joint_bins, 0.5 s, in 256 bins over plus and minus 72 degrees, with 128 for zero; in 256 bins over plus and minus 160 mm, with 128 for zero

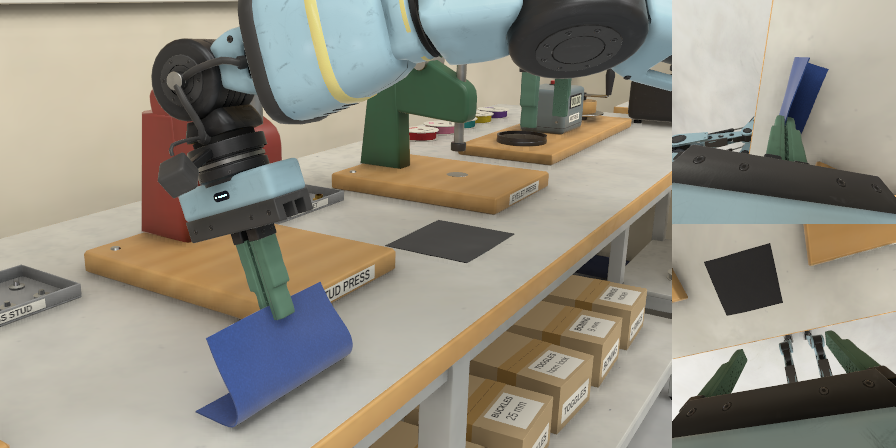R joints 135 5 -85 91 -74 96 -92, 429 52 186, 0 0 -100, 0 -100 0, 110. L joints -28 123 29 59 119 -94 -101, 460 608 79, -35 0 -94, 94 1 -35, 2. Torso joints 386. Camera 47 1095 343, 56 -78 -28, -82 -58 0

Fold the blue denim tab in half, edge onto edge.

128 128 128 128 128 128 128 255 117 137 128 113 135 122 121 0 127
